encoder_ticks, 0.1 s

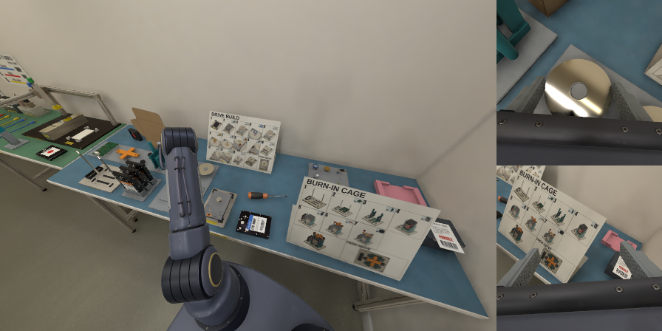R joints 75 1 3 102 56 93 33, 318 -441 342, 74 58 -35, 68 -66 33, 110. L joints 31 49 -36 78 86 15 99, 470 699 41, 46 45 -77, 70 -71 0, 92. Torso joints 580. Camera 42 40 736, 61 34 -71, 49 -87 0
2906,2062,2080,3210,2688,3112,2421,110,2402,2600,1642,2934,3024,2214,3173,92,580

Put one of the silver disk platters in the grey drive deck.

2906,2062,2080,3210,2688,3112,2420,110,2393,2596,1627,2934,3002,2222,3201,83,580
